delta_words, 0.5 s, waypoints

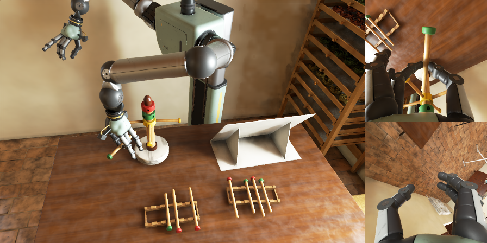R -528 633 1126, -38 87 -31, -44 -47 -76, 48, tips 0 -34 145, 23 32 146, 0 31 147, -23 102 129. L -223 775 699, 0 100 -1, -86 0 51, 6, tips 0 12 145, 23 -78 145, 0 -12 147, -23 -78 145. Base. Camera 1036, 1 68 73, 100 -2 0

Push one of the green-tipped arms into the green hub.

R right 0 open 1t500500500i500500501m500500500r500499501 L right 5 up 2 away 83 cw 9 close 6t500491496m500515493r500500500 B501500500
